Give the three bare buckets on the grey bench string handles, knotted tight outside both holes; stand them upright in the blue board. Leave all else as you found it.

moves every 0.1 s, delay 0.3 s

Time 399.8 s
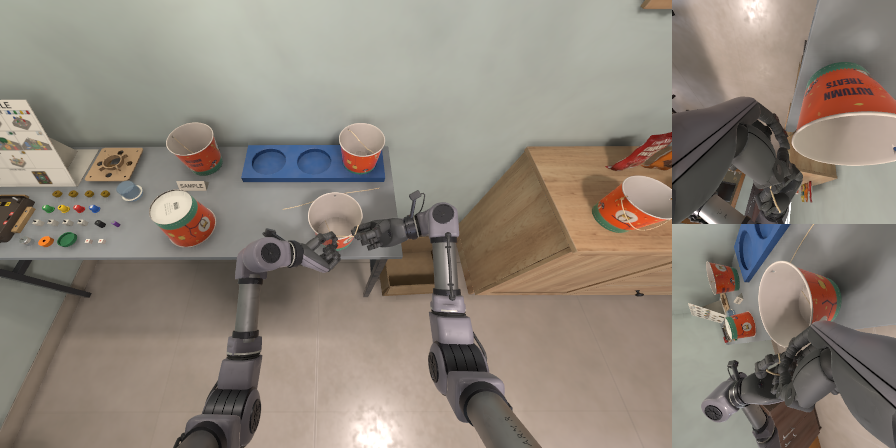C562 R513652323411482459464584540000t514541609i521549610m505545564r488542557l472539552e562644249 L502661327573513567468419550000t515460608i521451609m505456566r488458559l473461554e452650231 E500562

R490526495481512499500 L499498500466485493500
R490527491475513502500 L501499501468485499500
R490526489470513505500 L505499504470485504500
R491526488468513507500 L507499506470486507500
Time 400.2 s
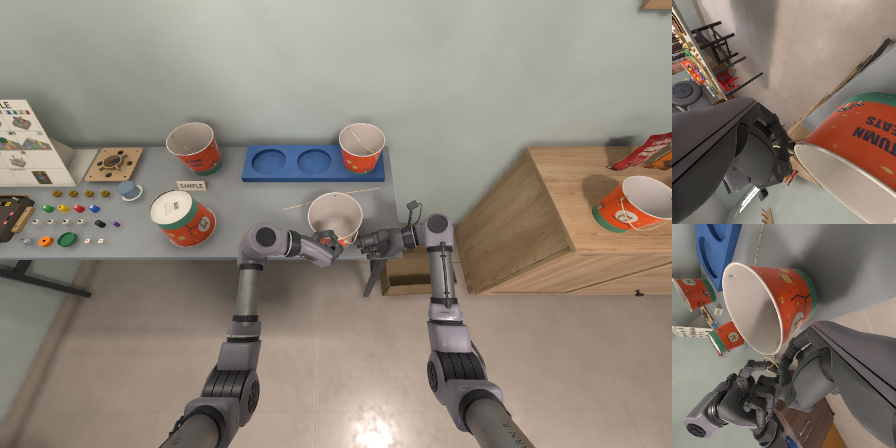C562 R511662323405479476473593525000t514541609i521549610m505545564r488542557l472539552e560647243 L502661327564536568442463573000t515460608i521451609m505456566r488458559l473461554e450648237 E500562

R488519489475511512500 L505499506470491505500
R484510493487508517500 L501500505469498498500
R481500497501505522500 L499501504469505492500
R480493501511503525500 L497501504471510487500
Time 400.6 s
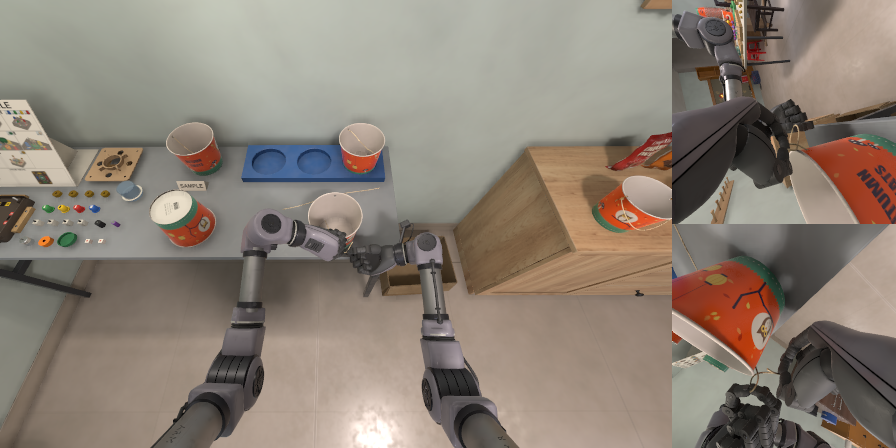C562 R507672319406467505467594490000t514541609i521549610m505545564r488542557l472539552e558650236 L503662328548567557429492570000t515460608i521451609m505456566r488458559l473461554e454643247 E500562

R483490503515502522500 L497501503475510486500
R487491503513501517500 L498501501481508488500
R492494501508501510500 L499501500489505493500
R497498499503500504500 L500502499496502497500
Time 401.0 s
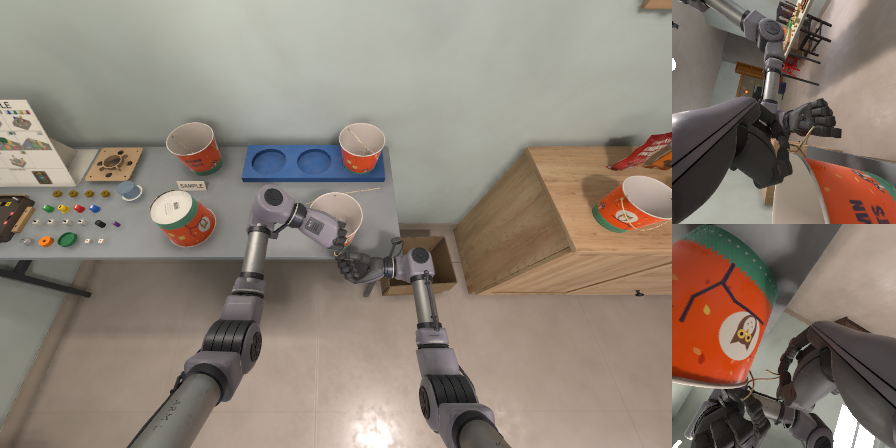C562 R501671318419442510442581492000t514541609i521549610m505545564r488542557l472539552e557649236 L503662328558577525434526571000t515460608i521451609m505456566r488458559l473461554e451635260 E500562

L500502499
R500500500
hold
hold
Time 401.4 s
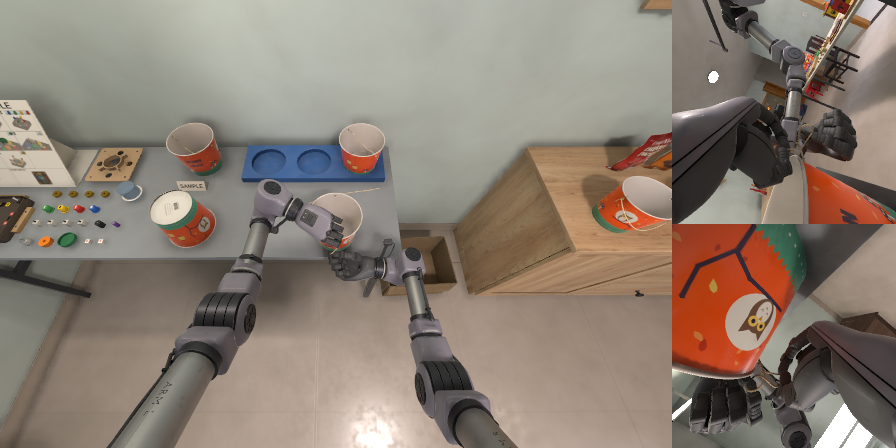C562 R497668318431428503428569503000t514541609i521549610m505545564r488542557l472539552e555647241 L503662328569572506445547569000t515460608i521451609m505456566r488458559l473461554e450627269 E500562

hold
hold
L501501499
hold
hold
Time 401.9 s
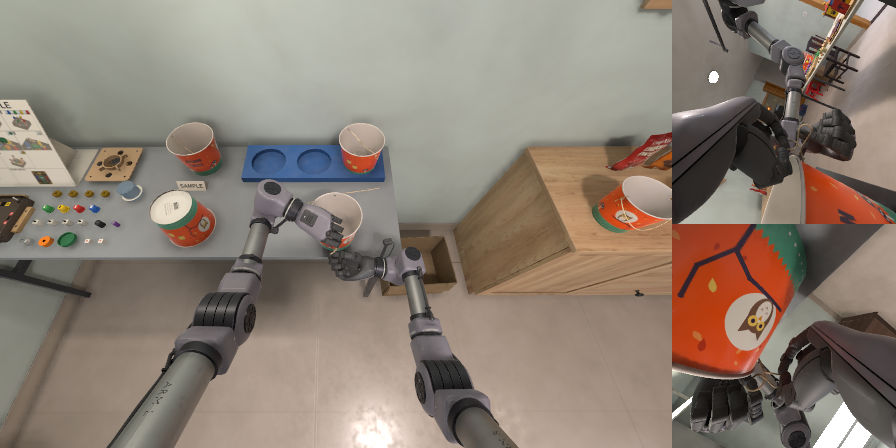C562 R497668318430428503428570503000t514541609i521549610m505545564r488542557l472539552e555647241 L503663328569572506445547569000t515460608i521451609m505456566r488458559l473461554e449627269 E500562

hold
R499500499
R498500498
R497500497
R496499496
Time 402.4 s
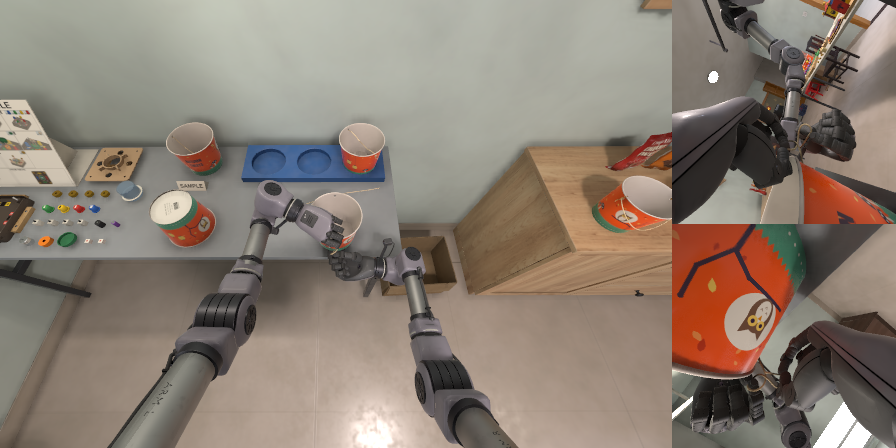C562 R497668318430428503428570503000t514541609i521549610m505545564r488542557l472539552e555647241 L503663327569572506445547569000t515460608i521451609m505456566r488458559l473461554e450627268 E500562

R496498497
R496497497
R497496498
R499495500
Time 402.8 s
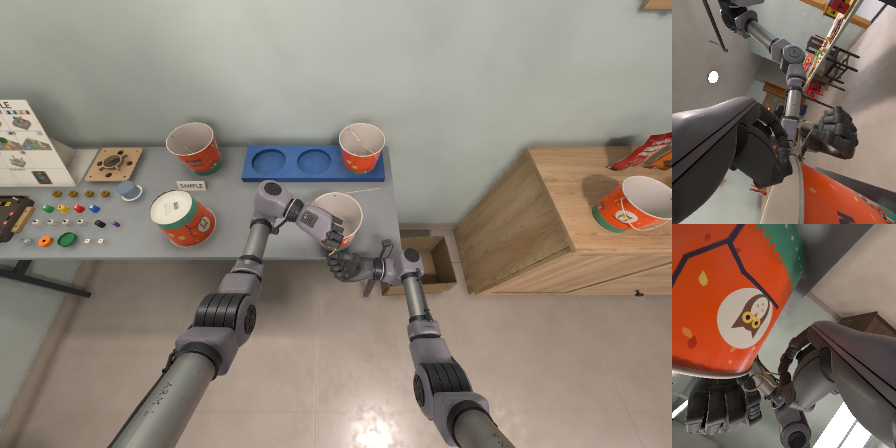C562 R496668317430428503428570503000t514541609i521549610m505545564r488542557l472539552e554648239 L503663327569572506445547569000t515460608i521451609m505456566r488458559l473461554e450627268 E500562

R500496501
R500497501
hold
hold
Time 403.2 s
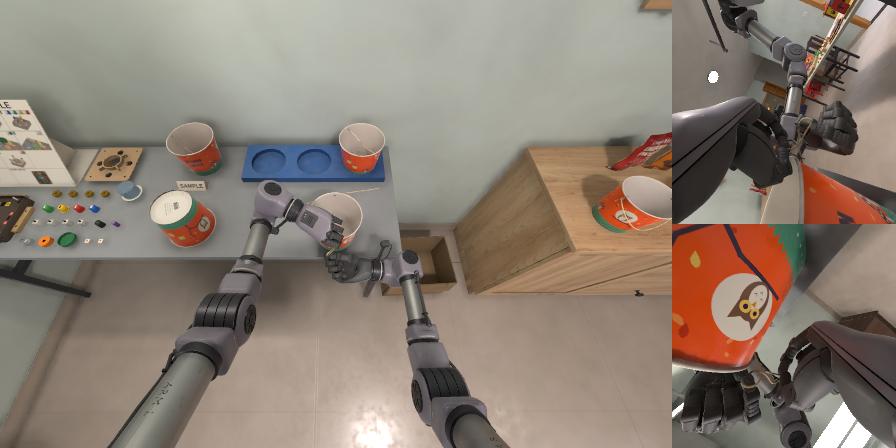C562 R495667316430428503428570503000t514541609i521549610m505545564r488542557l472539552e553649238 L503663327569572506445547569000t515460608i521451609m505456566r488458559l473461554e450627268 E500562

hold
R500500500500499500500
R499500499500497500500
R499500499500493500500
R499500499500491500500
